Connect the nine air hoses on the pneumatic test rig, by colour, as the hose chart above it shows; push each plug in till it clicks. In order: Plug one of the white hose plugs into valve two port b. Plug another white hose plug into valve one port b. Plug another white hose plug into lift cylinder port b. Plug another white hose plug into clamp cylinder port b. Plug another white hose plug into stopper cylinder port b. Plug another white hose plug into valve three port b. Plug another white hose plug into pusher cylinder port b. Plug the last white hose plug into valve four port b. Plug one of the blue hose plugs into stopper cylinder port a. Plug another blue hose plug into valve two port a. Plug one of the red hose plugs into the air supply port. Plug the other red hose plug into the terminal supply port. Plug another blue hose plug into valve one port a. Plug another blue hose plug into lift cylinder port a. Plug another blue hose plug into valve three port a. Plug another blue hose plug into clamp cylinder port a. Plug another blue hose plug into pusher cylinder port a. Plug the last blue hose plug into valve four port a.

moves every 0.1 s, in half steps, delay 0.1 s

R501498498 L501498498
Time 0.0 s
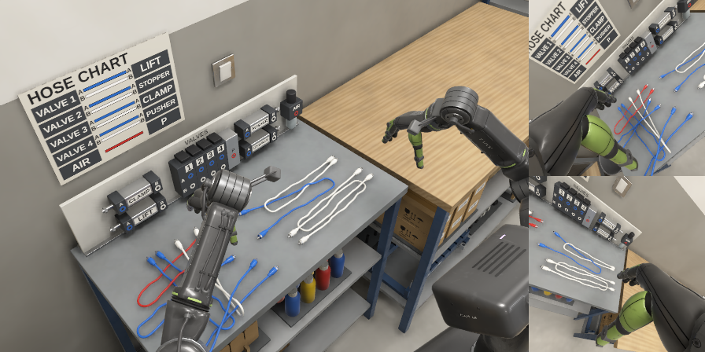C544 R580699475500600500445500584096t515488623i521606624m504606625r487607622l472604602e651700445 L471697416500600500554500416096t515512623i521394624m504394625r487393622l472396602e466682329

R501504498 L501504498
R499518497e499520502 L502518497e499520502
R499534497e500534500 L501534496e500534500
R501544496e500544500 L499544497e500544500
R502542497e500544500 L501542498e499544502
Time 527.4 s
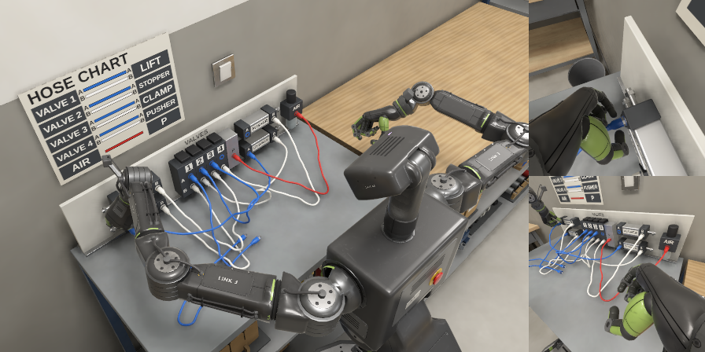C544 R568740530465574443415500552015t517526607i517568608m506544574r490541566l478539560e665715500 L393753472498580559567457560017t517476607i517432608m507455567r490459560l478459554e445709390

Lt500498499i500501500r500500504l500500503
L501496496m500500504l500500502
L502492494r500500502
L505486489r500500502
L512474479l501500501
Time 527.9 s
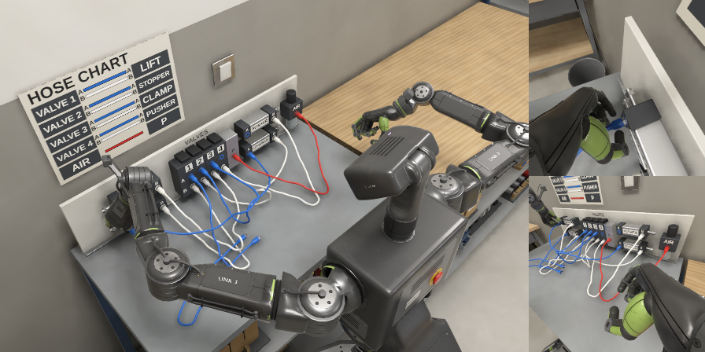C544 R568740531465574443415500552015t517526607i517568608m506544574r490541566l478539560e665715500 L393753472498580559567457560014t517474606i517432608m507457574r490460565l478460558e445708389

L518462466
L525450457497498501500e498472460
L532446447492498502500l500501501e502468455
L541460436487498501500e501476452
L550482427484496501500
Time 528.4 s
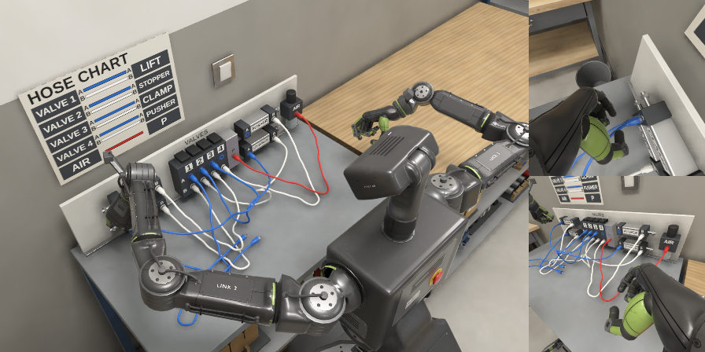C544 R568740530465574443415500552015t517526607i517568608m506544574r490541566l478539560e665715500 L400741461496582556567461563014t517474606i517432608m507457574r490460566l479461559e445702377

L553506422482496502500
L557524418479496502500
L557536418479496502500
L557544418480496501500e506510446
L557552418480496501500
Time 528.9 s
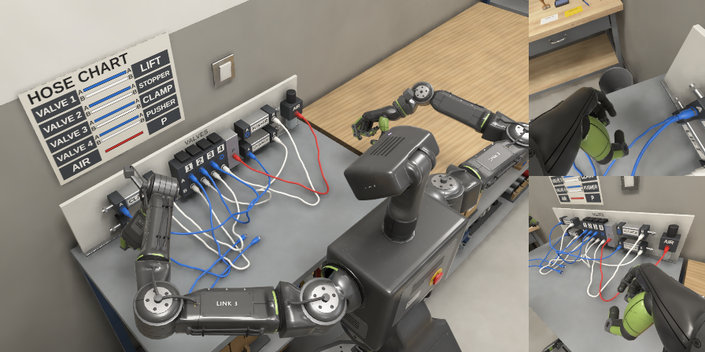C544 R568740530465574443415500552015t517526607i517568608m506544574r490541566l478539560e665715500 L415746439491591541565474571014t517474606i517432608m507457574r490460566l479461560e446704362

L555554419480494501500
L555552419478494500500
L555550419478496500500
L555550419479496498500
L555548419481496499500
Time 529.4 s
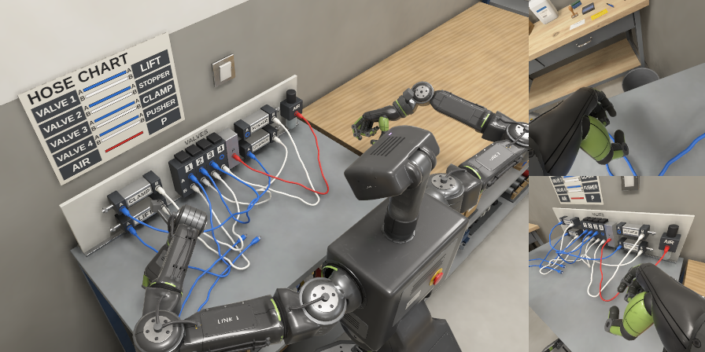C544 R568740530465574443415500552015t517526607i517568608m506544574r490541566l478539560e665715500 L430761417489597523562488577014t517474606i517432608m507457574r490460566l479461560e448710350

L550542427481496499500e510510471
L545536438484496499500
L530522460488496499500
L516514477
L507506490
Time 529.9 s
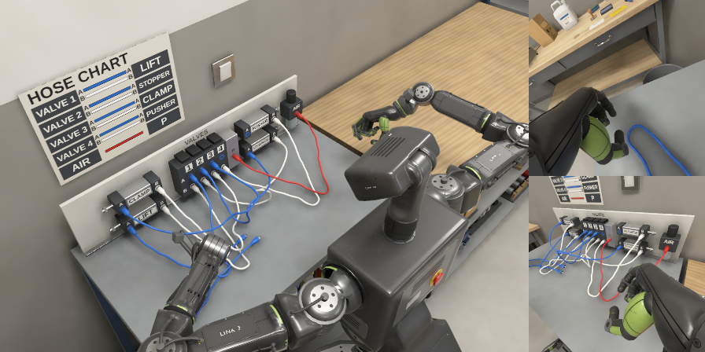C544 R568740530465574443415500552015t517526607i517568608m506544574r490541566l478539560e665715500 L442770401488599510559499580014t517474606i517432608m507457574r490460566l479461560e450713344

L502502497498500499500
hold
hold
hold
hold
hold
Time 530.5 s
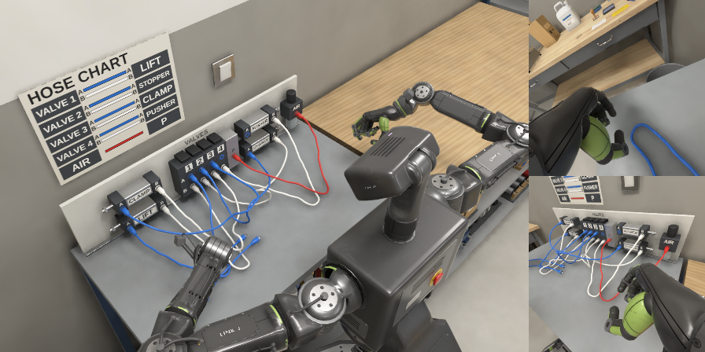C544 R568740530465574443415500552015t517526607i517568608m506544574r490541566l478539560e665715500 L442771400489599509559499580014t517474606i517432608m507457574r490460566l479461560e450713344

hold
L499500502
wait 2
L499498497
L497506498t500499500i500501500
L492518502498500499500t501496499i501504499m500500498r500500498l500499498
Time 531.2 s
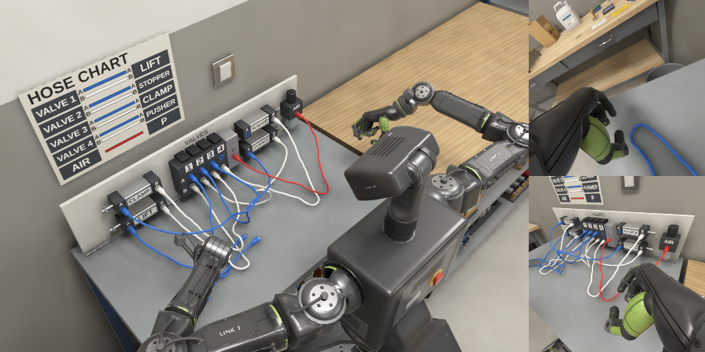C544 R568740530465574443415500552015t517526607i517568608m506544574r490541566l478539560e665715500 L442771400489599509559499580014t517474606i517433608m507457574r490460566l479461560e450713344

L487536505497500498500t500499500i500501500m499500500r499500500l500499500
L482550509496500495500t500497499i500503499m500500499r500500499l500500499
L484552509t500501500i500501500m500500501r500500501l501500501
L489544505498500499500t500498499i500503499m500500499r500500499l501500499
L494534501t500499501i500501501m500500501r500500501l500500501
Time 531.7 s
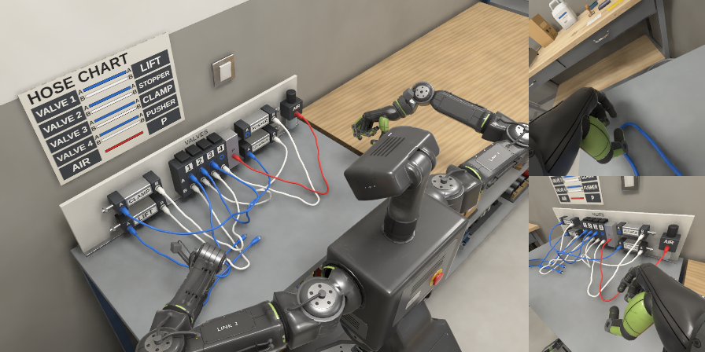C544 R568740530465574443415500552015t517526607i517568608m506544574r490541566l478539560e665715500 L438784402492599506559500581010t517471606i518436607m506457574r490460566l479461559e448716349

L500522500t500499500i500502500m499500500r500500499
L501512498t500501501i500499501m500500501r500500501
Lt501500500i500499500
Li500499500
Lt500496500i500505500
Lt500496500i500504500
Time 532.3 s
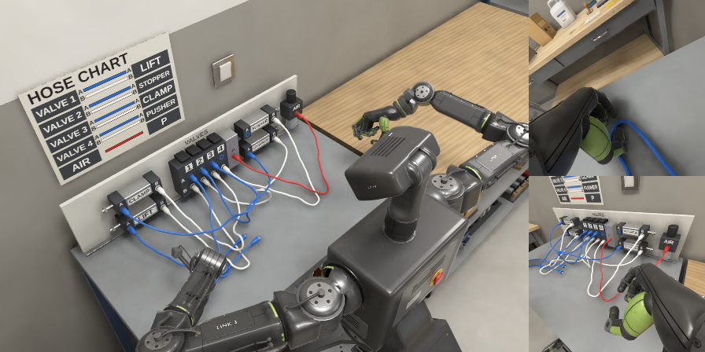C544 R568740530465574443415500552015t517526607i517568608m506544574r490541566l478539560e665715500 L438787402491599506559500581008t518470606i518436607m506457574r490460566l478461560e448717349

Lt500496500i501504500
Lt500497500i501504500
Li501504501
Li500504501
Lt500498501i500504501
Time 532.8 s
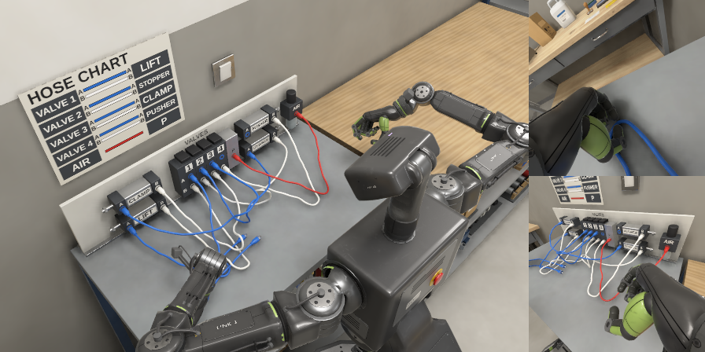C544 R568740530465574443415500552015t517526607i517568608m506544574r490541566l478539560e665715500 L438787402491599506559500581000t518465606i519443608m506457574r490460566l478461560e448717349

Lt500497500i500505500
L500502500t500497500i500505500
Lt500496500i500505499
L500502500t500501500i500503499
L500500500t501498498i501503498r500500499l501500499
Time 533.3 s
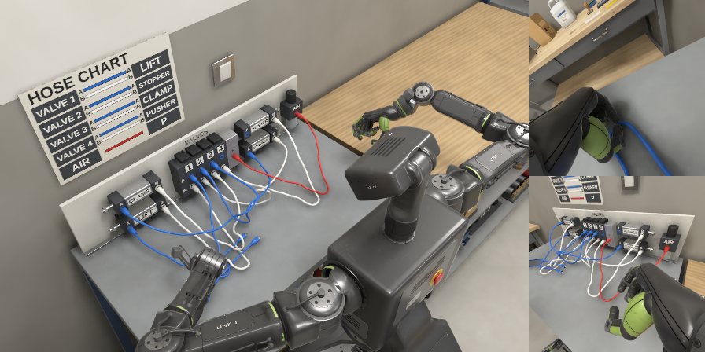C544 R568740530465574443415500552015t517526607i517568608m506544574r490541566l478539560e665715500 L438786402491599506559500581000t517463607i519447609m506457574r490460566l478461560e448717349

L500496500t501496497i501505497m500500497r500500497l501500497
L499490497
L497484493m500500497r500500497
L493478485m500500497r500500497l501500498
L489476480t501497499i501503499m500500497l500500498
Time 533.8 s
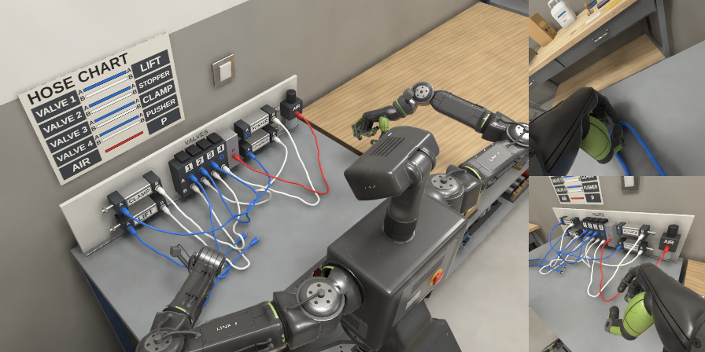C544 R568740530465574443415500552015t517526607i517568608m506544574r490541566l478539560e665715500 L437784401491599506559500581000t517464606i519448608m506457570r490460562l479461556e449716347

L488480479m500500497r500499498
L491488484l500499499
L495494489i500503498
hold
hold
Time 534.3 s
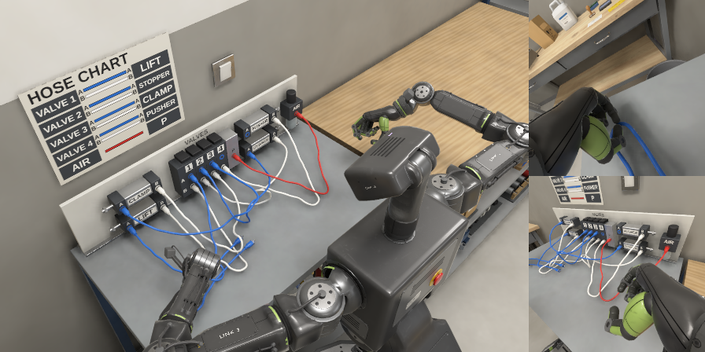C544 R568740530465574443415500552015t517526607i517568608m506544574r490541566l478539560e665715500 L435781398491599506559500581000t517464607i519448608m507457568r490459560l479460555e451716343

hold
hold
L496498495
L492498490
L485498480500502500500
L477498470500504500500
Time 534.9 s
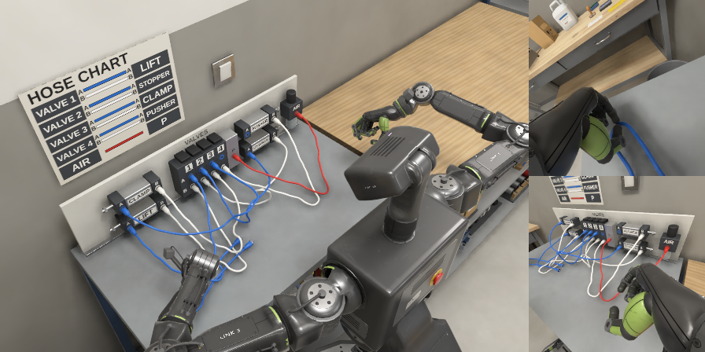C544 R568740530465574443415500552015t517526607i517568608m506544574r490541566l478539560e665715500 L434781396491599506559500580000t517464607i519448608m507457568r490459560l479460555e452716340

L466496457500506500500
L457494446500506500500
L453494438500506500500
L452492436502508501500
L450488434502510501500
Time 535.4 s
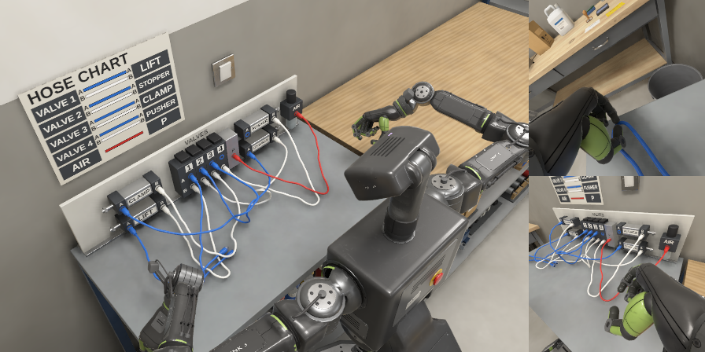C544 R568740530465574443415500552015t517526607i517568608m506544574r490541566l478539560e665715500 L424780383492599506564500577000t517465607i519448608m507457568r490459560l479460555e461718325

L449484436500510500500
L449480441500510500500
L449478443499510502500e537514467
L451474444499510502500e533518474
L451470447500512500500e529512476
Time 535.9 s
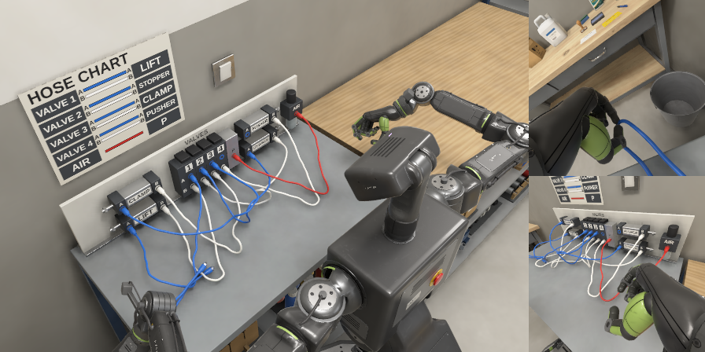C544 R568740530465574443415500552015t517526607i517568608m506544574r490541566l478539560e665715500 L410775366493599507571500571000t518465607i519448608m507457568r490459560l479460555e472721315

L459462457500516500500
L468452466500518500500t500496498
L477438477501522503500
L486428485501524503500
L492422494500526500500
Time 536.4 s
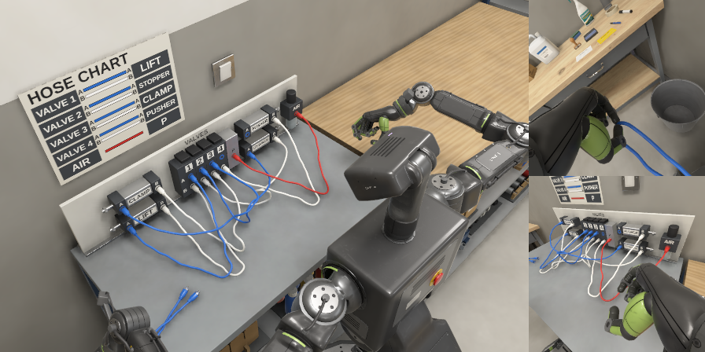C544 R568740530465574443415500552015t517526607i517568608m506544574r490541566l478539560e665715500 L401762356494599509582500557000t518465607i519448608m507457567r490459560l479460555e477722311

L494418498500528500500
L497420501499530502500e499506502
L501420506499532502500e490504508
L507422512500532500500
L513424516498532499500
